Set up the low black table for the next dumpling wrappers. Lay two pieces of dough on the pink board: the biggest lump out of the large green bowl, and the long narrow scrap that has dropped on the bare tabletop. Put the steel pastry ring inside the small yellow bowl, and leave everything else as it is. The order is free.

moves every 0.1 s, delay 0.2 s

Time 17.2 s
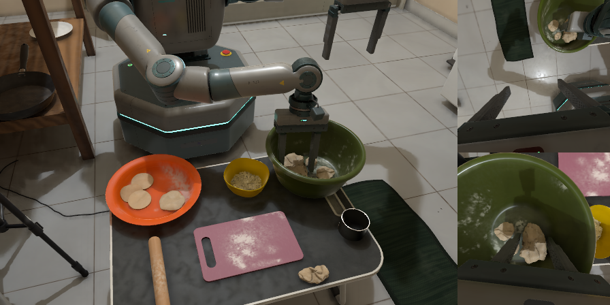C544 R550675415500597477400500496072e466619443 L588618473500600500403500475128e628588537

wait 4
R499500501500500500497
R499499501
R499499501500500500497
hold
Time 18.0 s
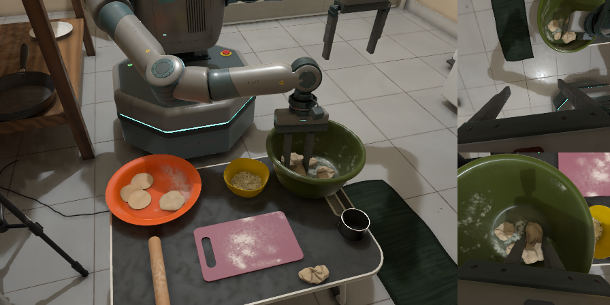C544 R550675415501597477400500496040e466619443 L588618473500600500403500475128e628588537

R500499500500500500497
hold
R500495500500500500497
R500490500
R499480500500500500497
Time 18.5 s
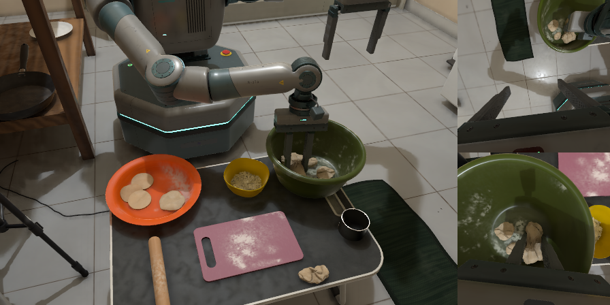C544 R550675415501597478400500496036e466619443 L588618473500600500403500475128e628588537

R500467500
R499454500500500500497e501466494
R500443501e502452493
R499439501500500500497e501444493
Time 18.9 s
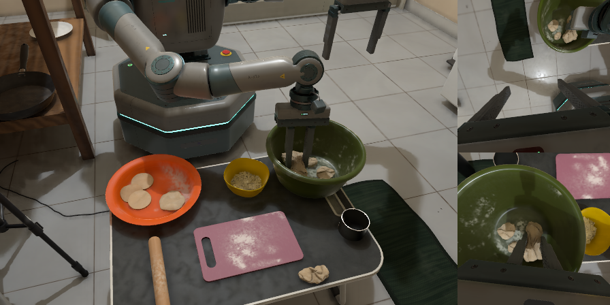C544 R550669415501597478400500496033e466617443 L588618473500600500403500475128e628588537

R499440501e503450497
R499449500500500500497e502456499 Le500501500
R499461501e503467501
R500474501500500500497e503477502
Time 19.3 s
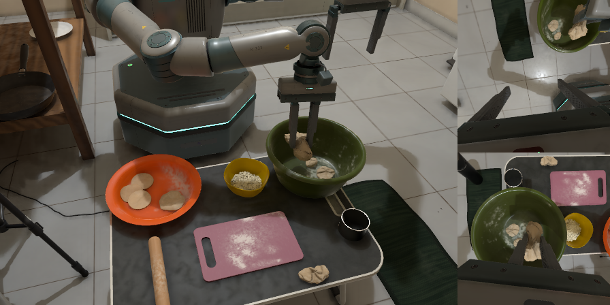C544 R550650415501597477400500496031e466601440 L588618473500600500403500475128e628588537

Re503487502
hold
R499497500500500500497
hold
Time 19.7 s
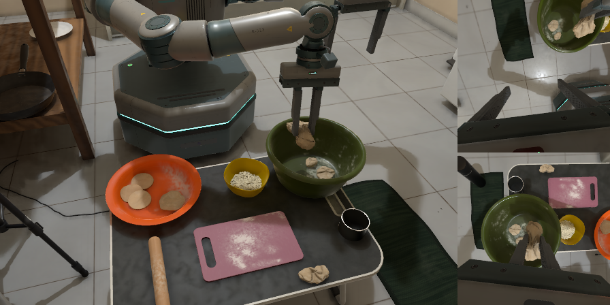C544 R551642416501597477400500496029e467592440 L588618473500600500403500475128e628588537

hold
R499499500500500500497
R499498499
R496497494500499500500
R491495487500497499497
